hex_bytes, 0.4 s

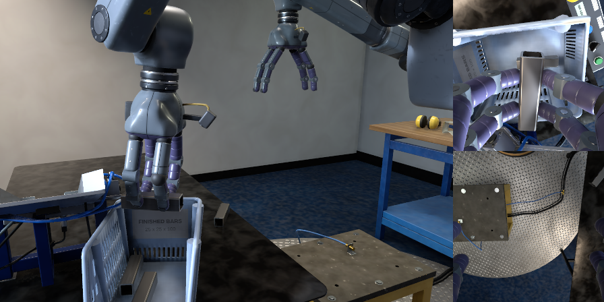R 177 68 1113, 0 100 0, -91 0 -42, 151, tips 22 -87 176, 22 87 176, -22 87 176, -22 -87 176. L -123 218 587, -9 100 1, -11 0 -99, 19, tips 22 21 175, 22 -17 174, -22 -18 175, -22 20 175. Camera 1210, 0 23 97, 100 0 0

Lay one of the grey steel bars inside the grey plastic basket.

8007FF8008008008010008008008008008008008008008008008008008507D09A3800800800F94800800800800800800800800800800800800
